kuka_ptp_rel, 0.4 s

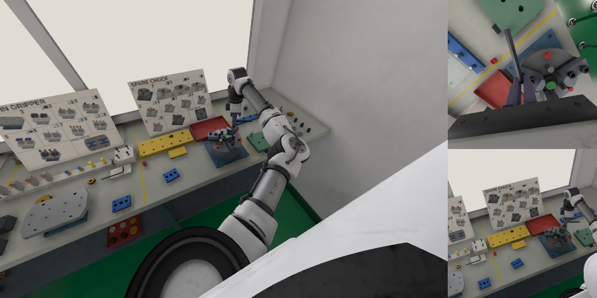R joints 68 85 -74 71 80 -103 118, 761 -344 992, 0 0 -100, -90 44 0, 7. Torso joints 680. Base. Head -26 49. Camera 240 -34 1469, 60 -29 -75, -44 -90 0

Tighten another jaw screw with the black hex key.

PTP_REL {A1 -0.75, A2 -3.00, A3 2.79, A4 -0.11, A5 -3.91, A6 -1.71, A7 37.20}
GRIP(0.3)
SET_torso({t1 9.9})
